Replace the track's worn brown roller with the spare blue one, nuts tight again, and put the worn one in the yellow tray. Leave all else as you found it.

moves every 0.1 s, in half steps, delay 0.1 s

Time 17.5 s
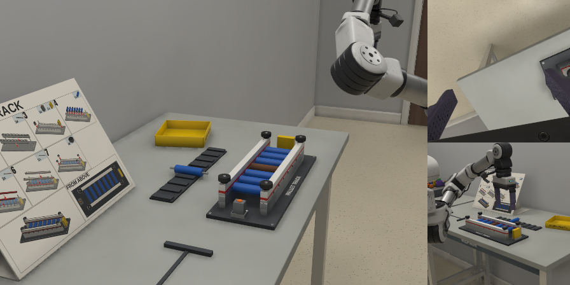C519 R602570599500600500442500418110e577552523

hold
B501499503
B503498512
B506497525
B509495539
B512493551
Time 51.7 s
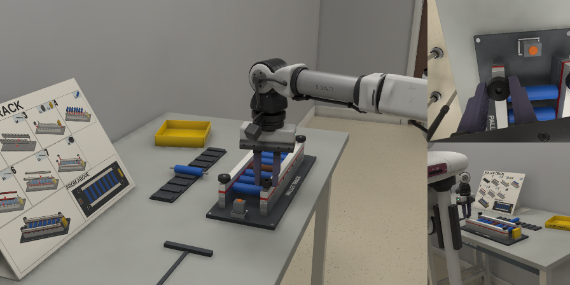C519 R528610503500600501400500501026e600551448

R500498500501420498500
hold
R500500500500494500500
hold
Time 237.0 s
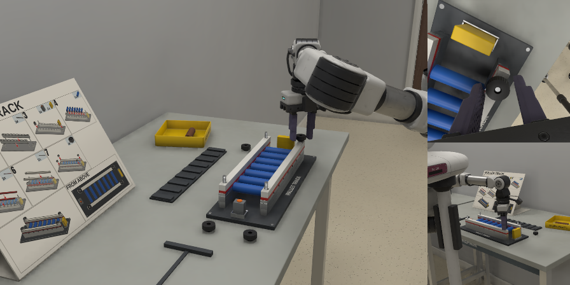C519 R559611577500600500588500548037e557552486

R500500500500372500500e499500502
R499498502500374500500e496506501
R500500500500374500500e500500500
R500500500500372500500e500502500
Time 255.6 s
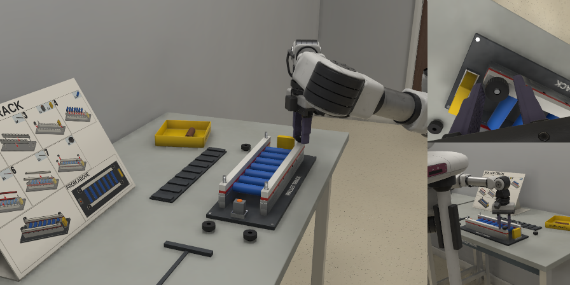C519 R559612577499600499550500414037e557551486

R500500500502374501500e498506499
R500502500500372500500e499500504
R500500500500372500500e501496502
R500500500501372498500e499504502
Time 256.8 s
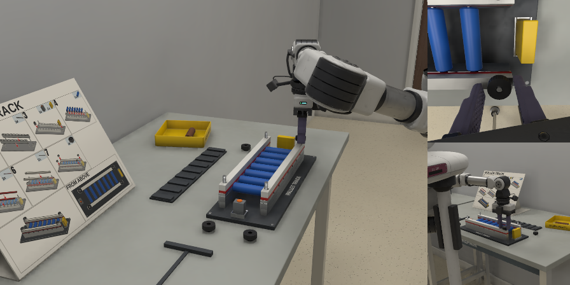C519 R559612577501600500495500600037e556552486

R500500500500374500500e504490501
R502500501500380500463
R500500500500418500500
R500498500500462500500
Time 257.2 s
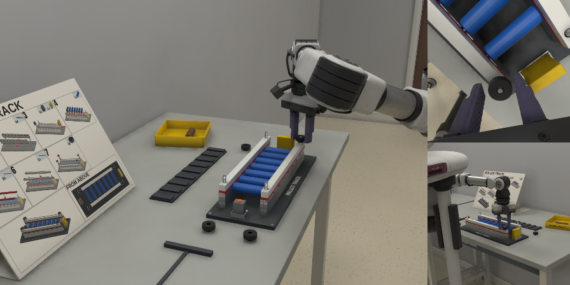C519 R559612577500600500422500563037e558548487

hold
R498500499
R502500499498500499500
hold
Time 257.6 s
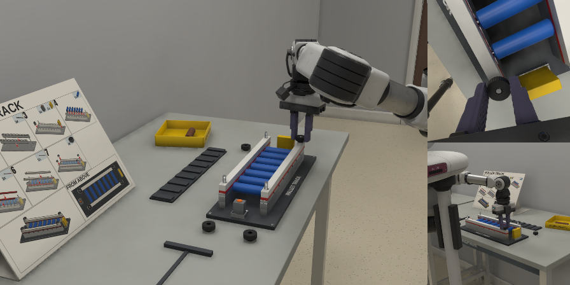C519 R558612577500600501417500556027e558547487

hold
hold
hold
R502500499498550499500e488528499
R502500499498600499500
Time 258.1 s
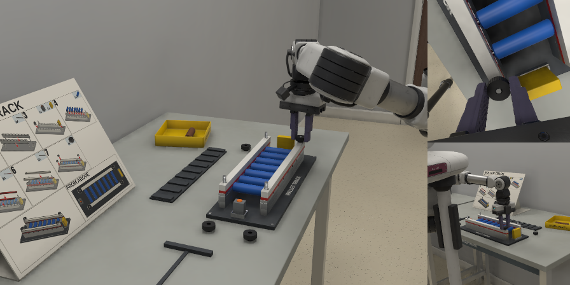C519 R558612577500600500423500564027e558549487

R502500499500628500500
R502500499500630500500
R502500499498630499500e480554503
R502500499498630499500
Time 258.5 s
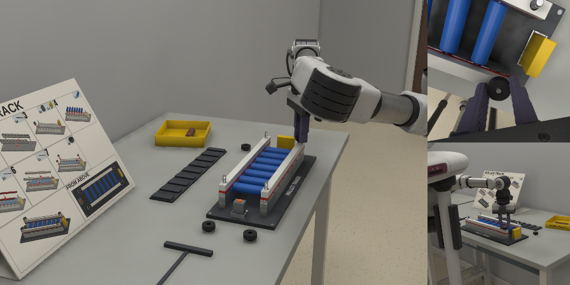C519 R558612577500600500500500600027e554559487

R503500497498630499500
R503500497498630499500
R503500497498630499500e496512499
R503500497498630499500
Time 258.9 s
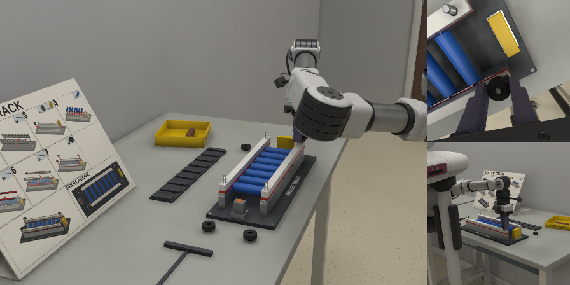C519 R558612577500600500570500571027e552566488

R503500497498630499500e501496498
R503500497500632500500e502498501
R503500497500632500500e502494499
R503500497499630502500e502496501
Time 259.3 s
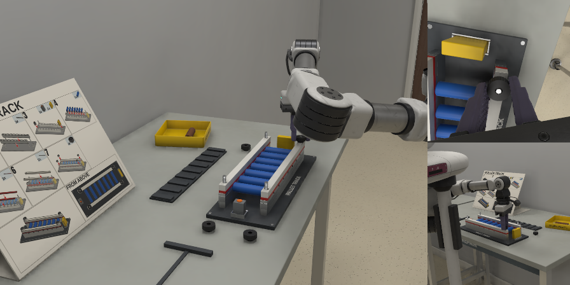C519 R559612577500600500598500478027e552567488

R503500497499630502500
R502500499499630502500e500500500
R502500499498630499500e498502499
R502500499499630502500e502492499
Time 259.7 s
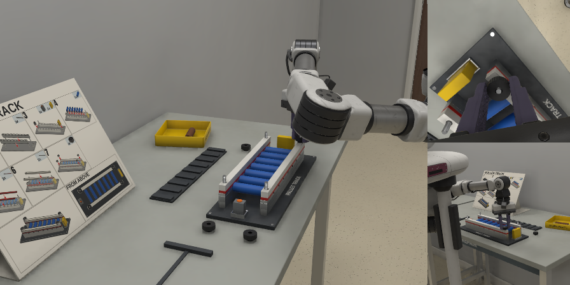C519 R559612577500600500545500411027e552567488

R503500497499630502500e501500496
R503500497500630500500
R503500497498632499500e500498500
R502500499498624499500
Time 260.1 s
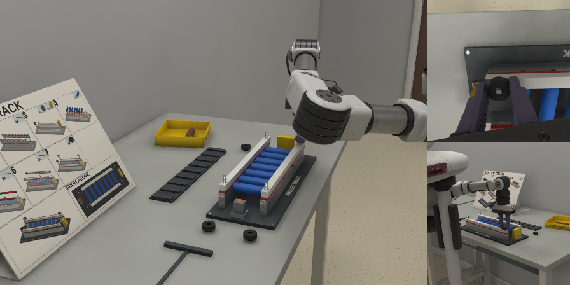C519 R559612577500600501459500409026e551568488

R501500498500582500500e500502500
hold
R500500500500510500500
hold
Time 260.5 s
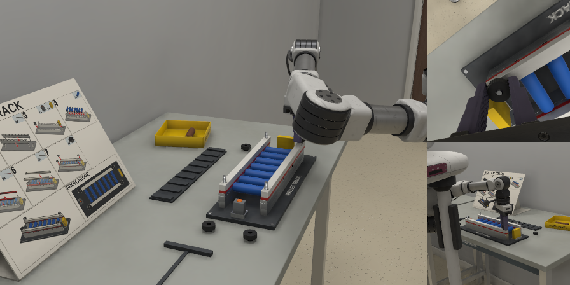C519 R559612577500600500430500428026e551568488

hold
R500500500500504500514
hold
hold
hold
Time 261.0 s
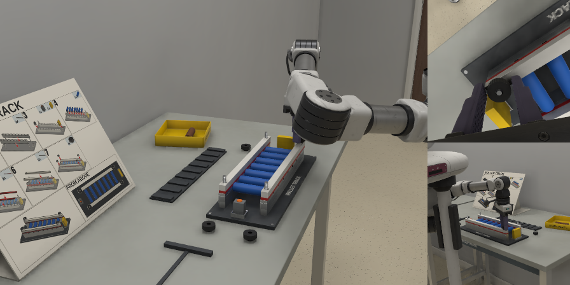C519 R559612577500600500430500429040e551568488

hold
hold
R500492500
R498476501e504476499
R494466505500492500500e511448499
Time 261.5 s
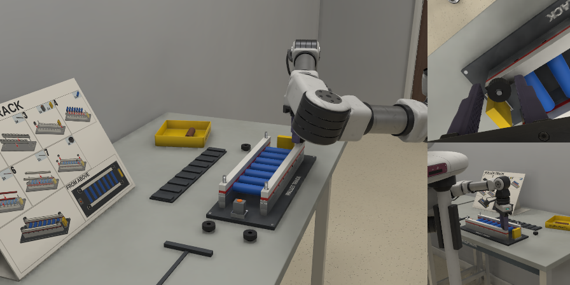C519 R559611577500600500429500429040e552566488

R491468508500480500500e514440502
R480472517500454500504e509446511
R464476529500426500500
R453480539500402500500
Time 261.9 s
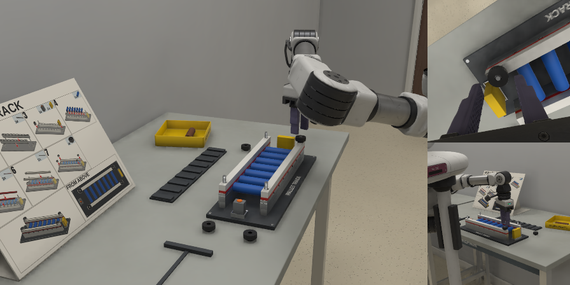C519 R556604579500600500446500416040e553555490

R447490545500390500500
R444498550500384500500e485486550
R441502552500382500500e482496553
R440502549500382500500e482502553
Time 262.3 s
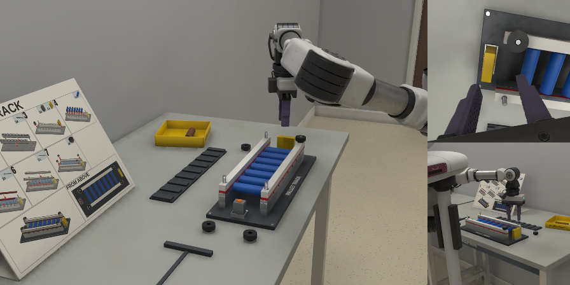C519 R545603589500600500520500402044e551551500

R440500549499382502500e484502554
R442502550501382502500e487500552
R442504550501382502500e491494554
R448512543501390502500e486512548
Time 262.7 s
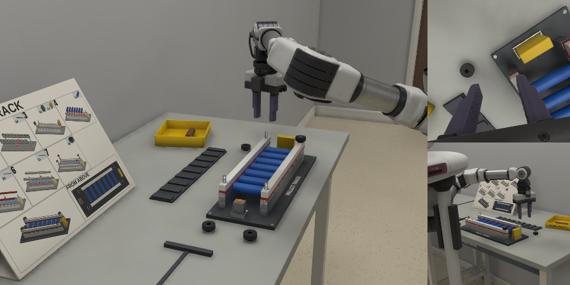C519 R533603599500600500586500448044e549550511

R459532534500402500500e484526539
R470556525500416500500e488526528
R480570517499430502500e491522516
R488568511499446502500
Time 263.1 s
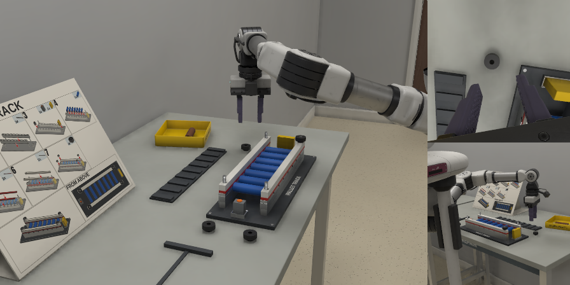C519 R525611605500600499599500512044e546555518

R494554507502462501500
R495530503502478501500
R498512501
hold
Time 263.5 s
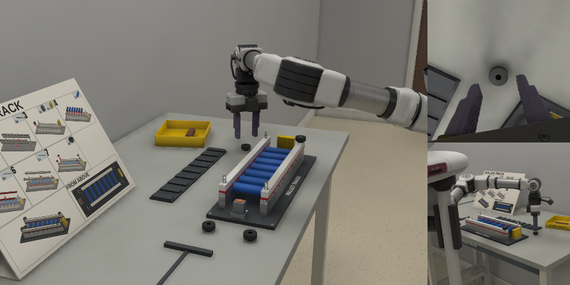C519 R524620607500600500594500535044e545557519

hold
hold
R501510498
R502522499
R502534499
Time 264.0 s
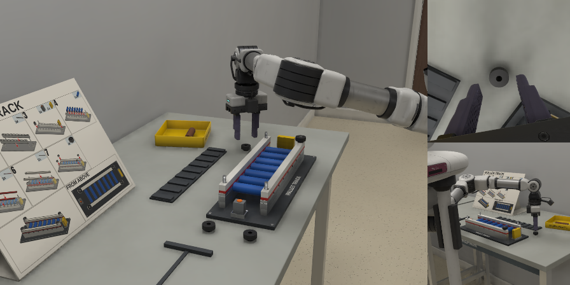C519 R524621607500600500594500535044e545558518

R502536501
R500530500
R500520500
hold
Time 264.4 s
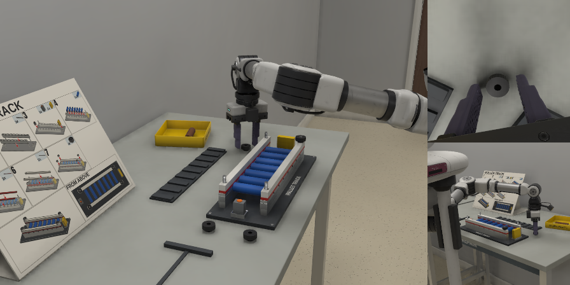C519 R524628606500600500594500535044e544561518

hold
hold
R500500500500500500460
R500500500500500500460
R500500500500500500460
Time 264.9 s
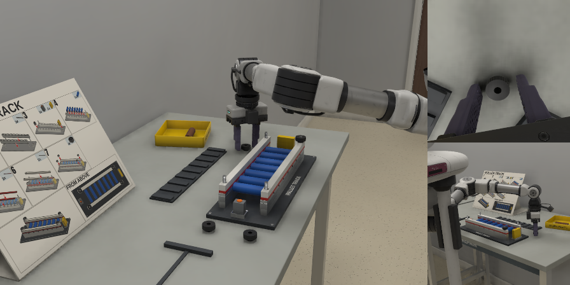C519 R524628607500600500594500535043e544561518

R500500500500500500463
hold
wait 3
R500492500
R498484499
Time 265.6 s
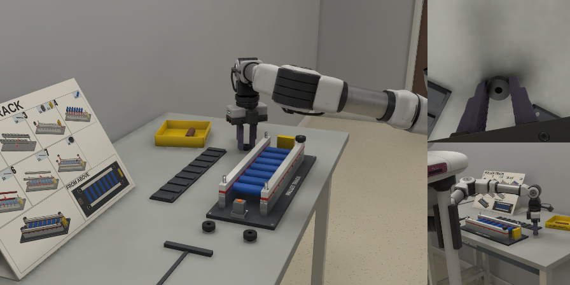C519 R524628607500600500594500535026e544561518

R498474499
R498472501500498500500
R500466500500492500500
R502458499500482500500
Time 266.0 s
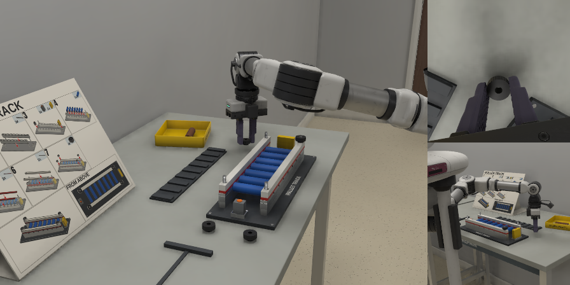C519 R524622607500600500593500537026e545558518

R504432495500466500500
R505410491500450500500
R508412486498432499500e512470489
R512432481498418499500e511480484
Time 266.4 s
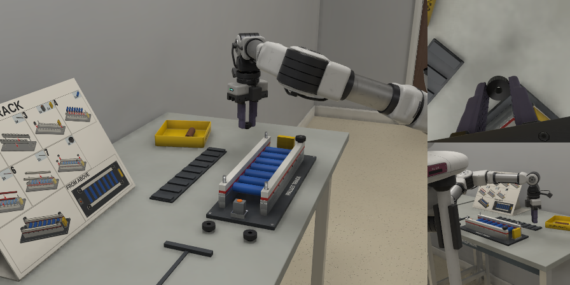C519 R525607605500600500576500565026e547550517

R514464473500404500500e503502474
R518484468500394500500e508494467
R522498467501388498500e504502464
R522502467501384498500e506500464
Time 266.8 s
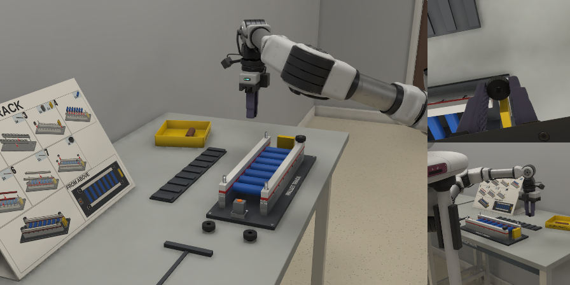C519 R528602599500600500515500599026e549550511

R523502465500384500500e509498463
R521500464498386499500e508504465
R521502464498388499500e513496464
R520508466501392498500e511500464
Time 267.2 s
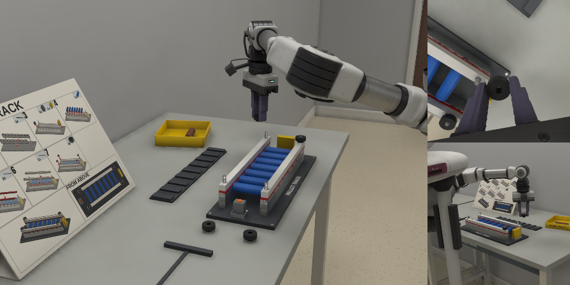C519 R533602592500600500439500580026e551550503

R520516468500408500500e506510466
R516522473500430500500e504514472
R511524484498460499500
R507516492498482499500
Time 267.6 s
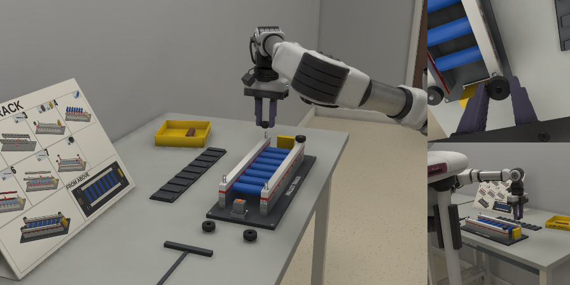C519 R536606586500600500408500540026e552551498

hold
R500502500
hold
hold
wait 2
